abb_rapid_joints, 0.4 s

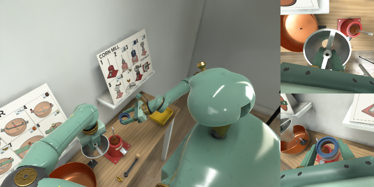R joints 75 47 -90 128 35 -55 -103, 480 -55 261, 66 56 -50, 65 -76 0, 59. L joints 117 35 -116 106 130 -88 82, 452 161 282, 1 0 -100, -14 -99 0, 22. Torso joints 391. Base. Camera 32 344 954, 49 -57 -66, -76 -65 0
T_ROB_R: MoveAbsJ [74.6,47.0,-89.6,127.5,34.7,-55.1,-102.6], vmax, fine, tool0;
T_ROB_R: g_MoveTo 58.6;
T_ROB_L: MoveAbsJ [117.4,35.3,-115.7,105.9,130.2,-87.6,82.0], vmax, fine, tool0;
T_ROB_L: g_MoveTo 22.2;
Set_torso [390.7];
Set_base [0.0,0.0,0.0];

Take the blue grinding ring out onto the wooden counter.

T_ROB_R: MoveAbsJ [69.7,55.8,-91.0,126.4,26.4,-43.2,-107.2], vmax, fine, tool0;
T_ROB_R: g_MoveTo 48.5;
T_ROB_L: MoveAbsJ [117.5,35.3,-115.7,106.0,130.3,-87.6,82.1], vmax, fine, tool0;
T_ROB_L: g_MoveTo 0.0;
Set_base [-0.1,0.1,0.0];
